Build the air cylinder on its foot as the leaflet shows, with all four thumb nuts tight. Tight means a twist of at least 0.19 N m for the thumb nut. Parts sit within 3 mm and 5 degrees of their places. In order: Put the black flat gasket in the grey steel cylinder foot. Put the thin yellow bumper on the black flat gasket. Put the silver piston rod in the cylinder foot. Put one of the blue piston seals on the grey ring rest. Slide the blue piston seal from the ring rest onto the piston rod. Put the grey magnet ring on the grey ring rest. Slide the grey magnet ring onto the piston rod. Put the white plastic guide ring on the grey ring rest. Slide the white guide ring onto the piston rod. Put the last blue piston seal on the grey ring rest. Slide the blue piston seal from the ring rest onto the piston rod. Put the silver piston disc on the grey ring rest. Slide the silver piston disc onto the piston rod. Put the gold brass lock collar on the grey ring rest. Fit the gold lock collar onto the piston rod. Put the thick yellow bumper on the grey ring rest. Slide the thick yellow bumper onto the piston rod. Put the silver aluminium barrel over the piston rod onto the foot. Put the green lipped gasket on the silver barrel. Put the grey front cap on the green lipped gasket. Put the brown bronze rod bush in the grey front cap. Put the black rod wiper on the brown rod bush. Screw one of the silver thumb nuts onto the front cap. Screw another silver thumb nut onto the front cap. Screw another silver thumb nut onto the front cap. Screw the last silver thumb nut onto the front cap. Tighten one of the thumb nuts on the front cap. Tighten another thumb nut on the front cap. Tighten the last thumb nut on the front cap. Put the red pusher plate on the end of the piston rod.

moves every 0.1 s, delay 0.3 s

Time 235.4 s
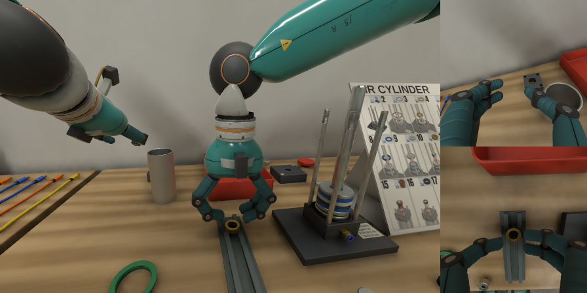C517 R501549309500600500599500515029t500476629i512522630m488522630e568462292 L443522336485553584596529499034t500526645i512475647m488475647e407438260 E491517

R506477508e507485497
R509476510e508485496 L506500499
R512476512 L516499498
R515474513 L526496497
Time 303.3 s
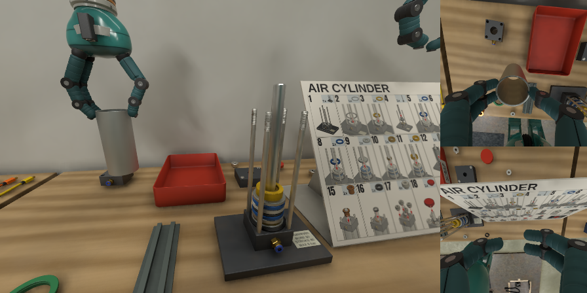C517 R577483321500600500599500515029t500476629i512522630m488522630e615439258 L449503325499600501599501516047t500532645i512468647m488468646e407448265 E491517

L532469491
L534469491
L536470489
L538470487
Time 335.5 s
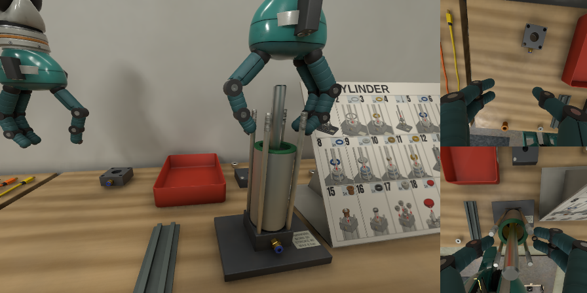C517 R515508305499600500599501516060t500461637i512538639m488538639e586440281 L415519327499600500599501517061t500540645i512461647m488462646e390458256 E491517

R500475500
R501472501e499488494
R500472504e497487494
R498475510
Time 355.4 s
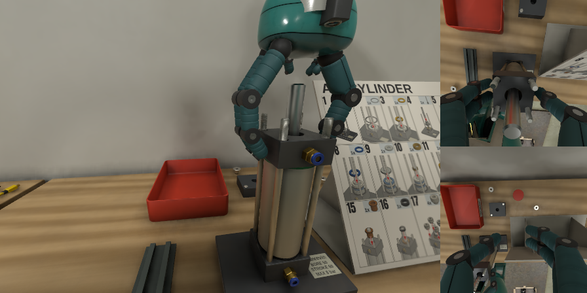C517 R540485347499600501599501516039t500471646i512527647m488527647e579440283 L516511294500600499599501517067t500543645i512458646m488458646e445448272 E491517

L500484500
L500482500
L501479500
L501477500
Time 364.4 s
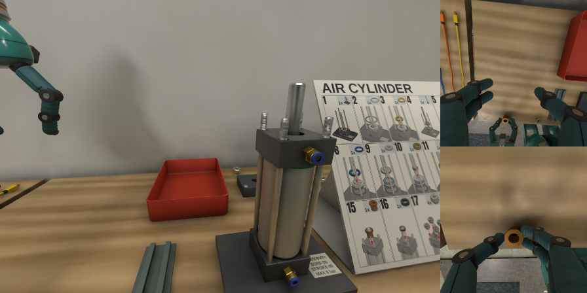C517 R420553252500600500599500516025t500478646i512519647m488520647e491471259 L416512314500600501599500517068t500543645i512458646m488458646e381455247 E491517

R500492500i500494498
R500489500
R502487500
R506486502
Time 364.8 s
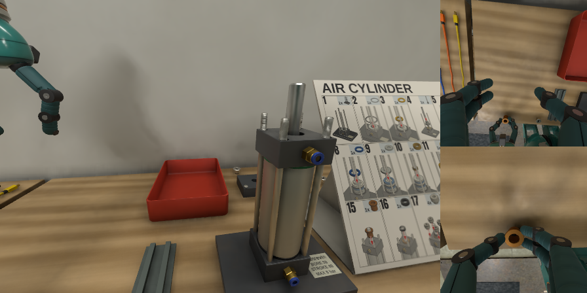C517 R420552252500600500599500516023t500479645i512519646m488520646e491470259 L416512314500600501599500517068t500543645i512458646m488458646e381455247 E491517

R510485504
R514483506
R517482506
R518481507
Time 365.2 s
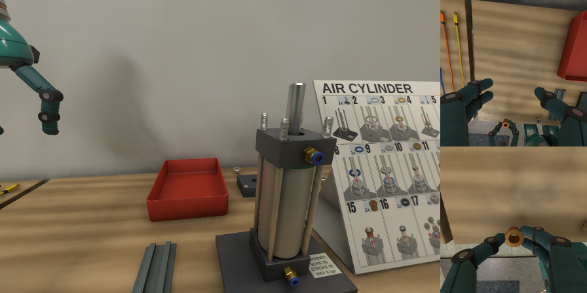C517 R421546253500600500599500516023t500479645i512519646m488520647e493465262 L416512314500600501599500517068t500543645i512458646m488458646e381455247 E491517

R519480507500500499500
R521480508
R522480510
R523478511e523480513
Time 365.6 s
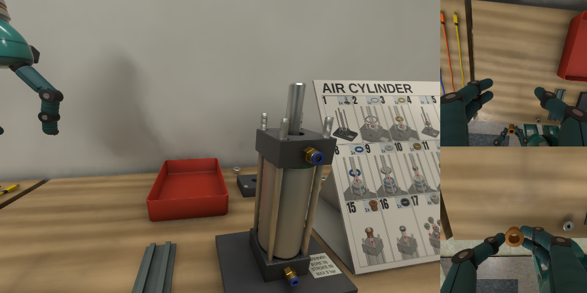C517 R429538256500600500599500516023t500479645i512519646m488520647e500457269 L416512314500600501599500517068t500543645i512458646m488458646e381455247 E491517

R525477512e525479513
R527477513e527480513
R529477513
R531474514
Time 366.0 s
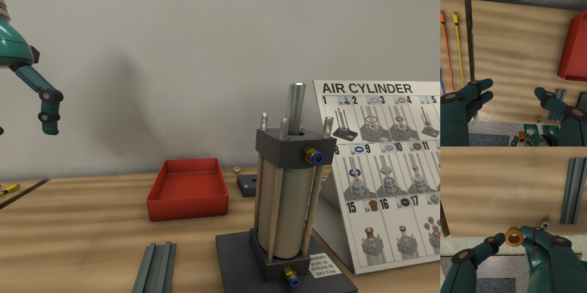C517 R438529260500600501599500516023t500479645i512519646m488519647e511449275 L416512314500600501599500517068t500543645i512458646m488458646e381455247 E491517

R533473514
R536473514
R538473515
R540472516
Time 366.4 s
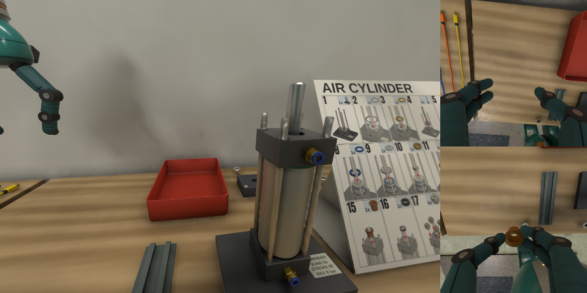C517 R452518266500600501599500516023t500479645i512519646m488519647e525441280 L416512314500600501599500517068t500543645i512458646m488458646e381455247 E491517

R542472517
R544472518
R544472518
R543474520e545490495
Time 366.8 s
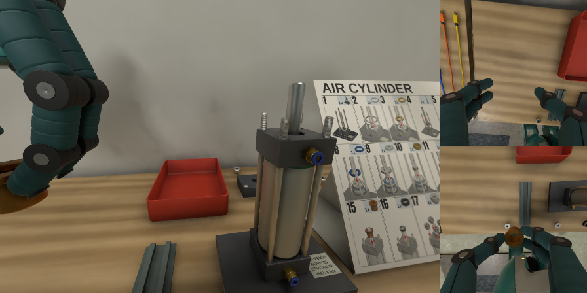C517 R469506272500600501599500516023t500479645i512519646m488519647e544434283 L416512314500600501599500517068t500543645i512458646m488458646e381455247 E491517

R542475522e543492493
R541477521e540495492
R540482519e537499493
R537485517e534500492 L500500500
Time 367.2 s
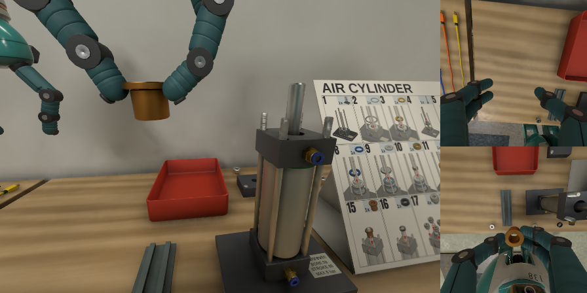C517 R488494281500600501599500516023t500479645i512519646m488519647e565430281 L416512314500600501599500517068t500543645i512458646m488458646e381455247 E491517

R534488515e530501492
R530492514e525502492 Le501496499
R526498512e521504494
R518504509e515504496
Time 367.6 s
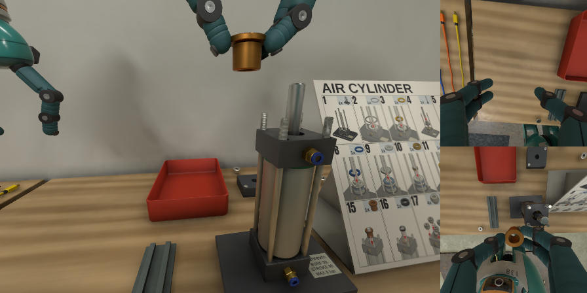C517 R505487289500600500599500516023t500479645i512519646m488519647e580430278 L416512314500600501599500517068t500543645i512458646m488458646e381455247 E491517

R510510505
R504506502
hold
hold
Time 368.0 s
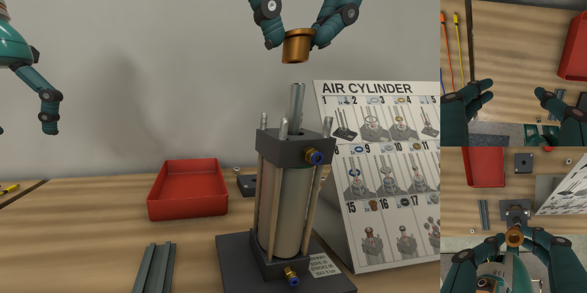C517 R514487293500600500599500516023t500479645i512519646m488519647e587432276 L416512314500600501599500517068t500543645i512458646m488458646e381455247 E491517

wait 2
R500500501
R499501502
R499501502
hold
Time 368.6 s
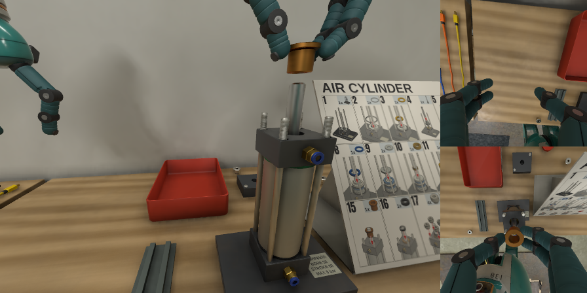C517 R515488294500600500599500516023t500479645i512519646m488519647e588432276 L416512314500600501599500517068t500543645i512458646m488458646e381455247 E491517

hold
hold
R501500499499500501500
R501501498497500502500
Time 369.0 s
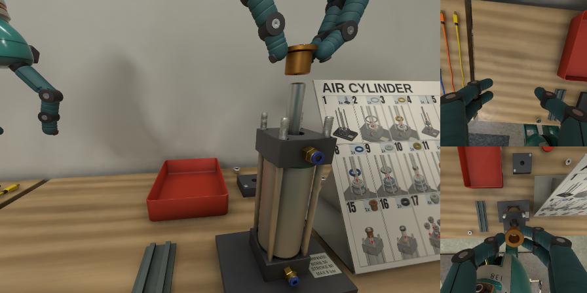C517 R515488294500600500599500516023t500479645i512519646m488519647e587432276 L416512314500600501599500517068t500543645i512458646m488458646e381455247 E491517

R501502499497500502500
R501503500
R500503500
R499504500
R499505500
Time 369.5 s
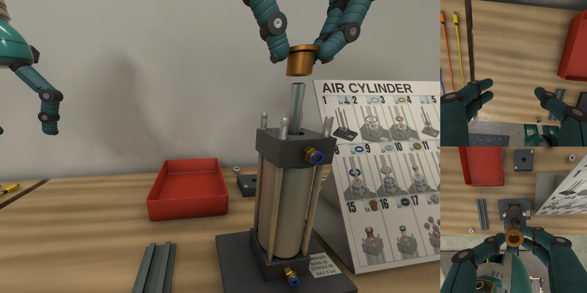C517 R515489294498600497599502516023t500479645i512519646m488519647e589433276 L416512314500600501599500517068t500543645i512458646m488458646e381455247 E491517

R500506499
R500506499
R500505501
R500505501m500494498
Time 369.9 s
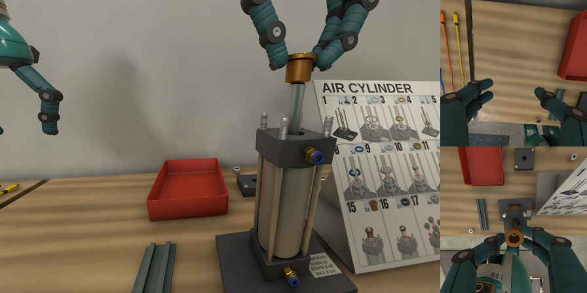C517 R515491294498600497599502516023t500479645i512518646m488519647e589434277 L416512314500600501599500517068t500543645i512458646m488458646e381455247 E491517

R500505500
R501505499
R501505500
R501505500
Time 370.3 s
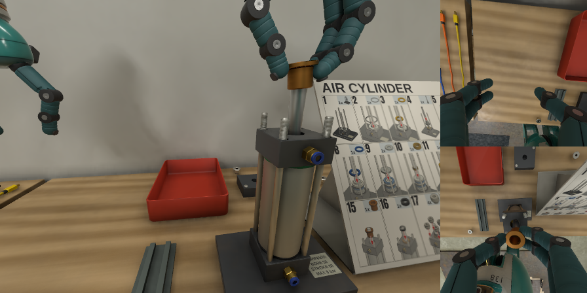C517 R515493294498600497599502516020t500481645i512517646m488518646e589435277 L416512314500600501599500517068t500543645i512458646m488458646e381455247 E491517

R500505500t500505499i500496500m500495499
R500505501
R501506501i500495499
R501507500t500506498m500495498
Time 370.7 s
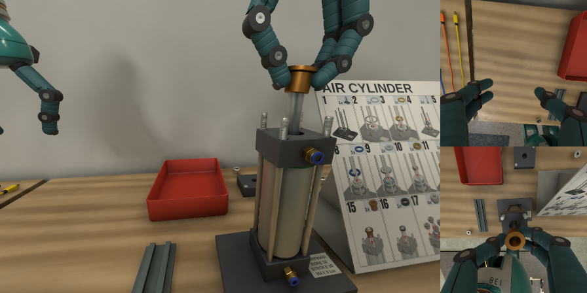C517 R515495294498600497599502516016t500482644i512516645m488516646e589436278 L416512314500600501599500517068t500543645i512458646m488458646e381455247 E491517

R500507500
R500506500
R500506500
R500497500
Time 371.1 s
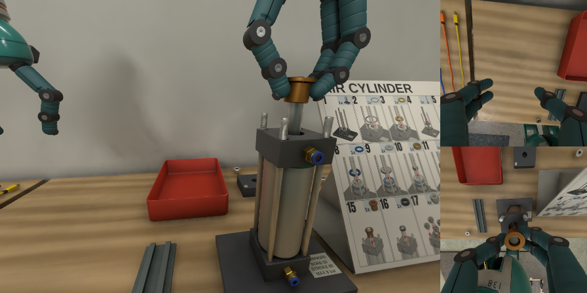C517 R515498294498600497599502516016t500482645i512515646m488515646e589437278 L416512314500600501599500517068t500543645i512458646m488458646e381455247 E491517

R500493500
hold
hold
hold
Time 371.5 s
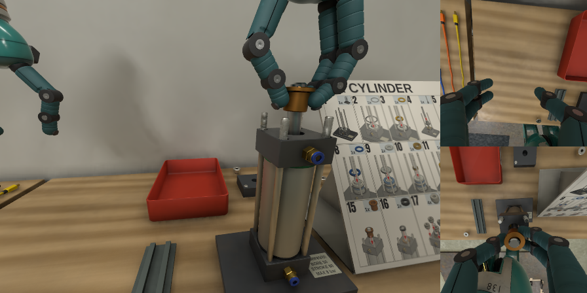C517 R515498294498600497599502516015t500482644i512515646m488515645e589437278 L416512314500600501599500517068t500543645i512458646m488458646e381455247 E491517

hold
R500494501
R500491501
R500493500
hold
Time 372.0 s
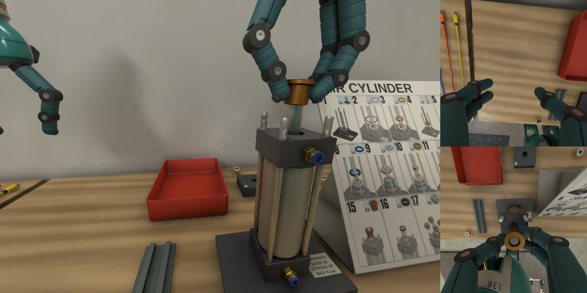C517 R515497294498600497599502516015t500482644i512515646m488515645e589437278 L416512314500600501599500517068t500543645i512458646m488458646e381455247 E491517

hold
hold
hold
hold
R500499500
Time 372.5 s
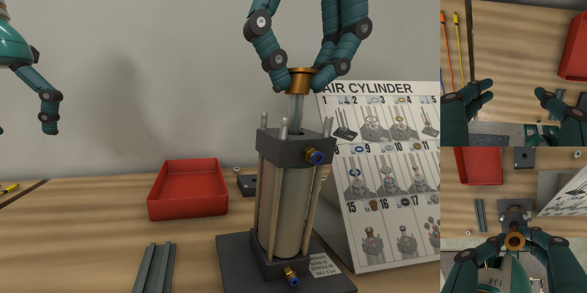C517 R515495294498600497599502516015t500482644i512515646m488515645e589437278 L416512314500600501599500517068t500543645i512458646m488458646e381455247 E491517

hold
R500499500
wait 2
R500501500
R500503499
R500505499499500499500
R500506500
R499506500
R500506500499500499500
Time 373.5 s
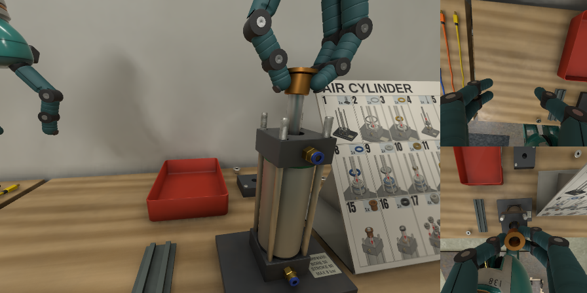C517 R515496294498600497599502516015t500483644i512515646m488515645e589437278 L416512314500600501599500517068t500543645i512458646m488458646e381455247 E491517

R500506500
R500506501
R500506501500500499500
R500505500t500507498i500495498m500496499
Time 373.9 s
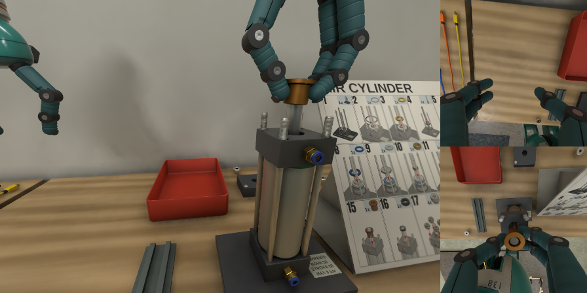C517 R515498294500600496599501516015t500482644i512515646m488515645e588438279 L416512314500600501599500517068t500543645i512458646m488458646e381455247 E491517

R500505499500500499500
R500506499499500499500
R500506500
R500505500
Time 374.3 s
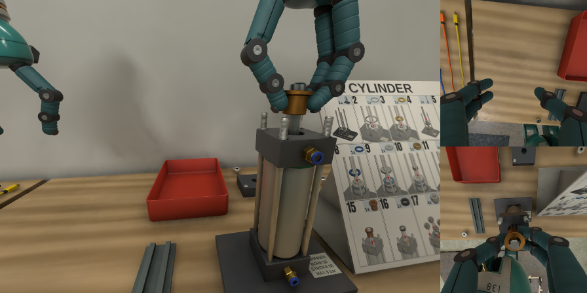C517 R515501294501600496599500516015t500483644i512515646m488515645e588439280 L416512314500600501599500517068t500543645i512458646m488458646e381455247 E491517

R500504500500500499500
R500505499
R500505499500500499500
R499506500499500499500
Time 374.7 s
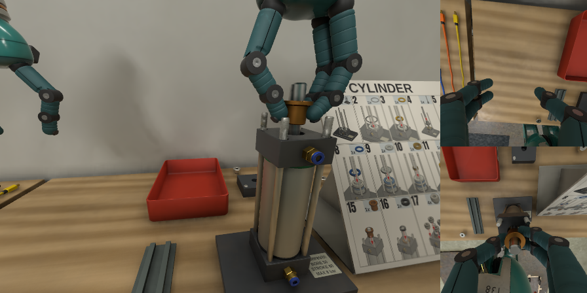C517 R515503294502600495599499516015t500483645i512515646m488515646e587440281 L416512314500600501599500517068t500543645i512458646m488458646e381455247 E491517

R499506500
R499506500
R500507499500500499500m500493498
R500508500
